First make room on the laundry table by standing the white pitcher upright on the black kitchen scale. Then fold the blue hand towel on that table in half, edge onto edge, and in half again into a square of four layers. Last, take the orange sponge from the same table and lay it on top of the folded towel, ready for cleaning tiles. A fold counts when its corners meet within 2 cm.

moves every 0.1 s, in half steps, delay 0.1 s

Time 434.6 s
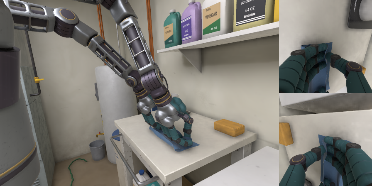C511 R553594432542588520420547462003t500484732i537512734m500516735r463513734e477415442 L531593483543588521580453538004t500517731i537487734m500485735r463487734e414439453

R513486510t500494501i500502501m500501500r500504501 L511486504t500504501i500497501m500497500r500496501
R512486508t500497500i500502500m500501500r500501500 L512486505t500502500i500498500m500499500r500499500
R514486507t500498500i500504500m500503501r500501500 L512486505t500503500i500495500m500498500r500499500
R518484509t500490500i500513500m500511500r500511500 L518486509t500510500i500487500m500489500r500489500
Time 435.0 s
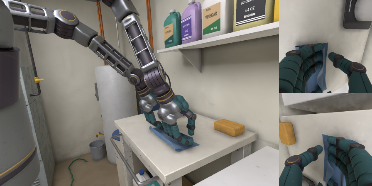C511 R556592434542588520420547462017t500475732i537519735m500520734r463521735e479413441 L534591484542588520580453538018t500525732i537480735m500478734r463479735e414440454

R523484512t500485500i500517500m500516500r500516500 L523482512t500516500i500483500m500484500r500484500
R528478515t500485500i500516500m500515500r500516500 L529478512t500514500i500485500m500486500r500485500
R527472514r500510500 L527470511t500510500m500491500r500491500
R505456503t500494500 L506456500
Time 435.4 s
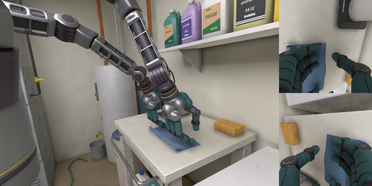C511 R562588437542588520420547462050t500460732i537538735m500538735r463539735e482409437 L541588487542588520580453538051t500541732i537461735m500462734r463461735e414445453

R477442488e494450490 L478442490
R466446484 L469444484
R473462489 L473460486
R488484495 L485482492
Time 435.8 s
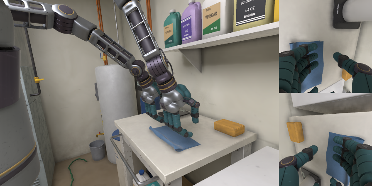C511 R558578435543588521420547462054t500457732i537540735m500540735r463540735e479399436 L536578485544588521579452538055t500543732i537460735m500460734r463460735e412431455

hold
hold
hold
R495494497
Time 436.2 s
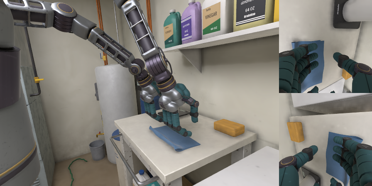C511 R558578435542588520420547462054t500457732i537540735m500540735r463540735e479399436 L536578485543588521579453538055t500543732i537460735m500460734r463460735e412431456

hold
L495494497
R496494498 L495494497
R496494498 L495494497
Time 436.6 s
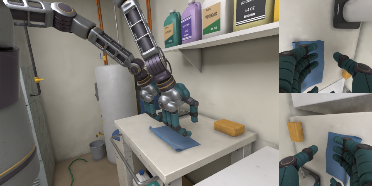C511 R558578435542588520420547462054t500457732i537540735m500540735r463540735e479399436 L536578485543588521579453538055t500543732i537460735m500460734r463460735e412431456

hold
hold
L495496497
L488502492
L479510484
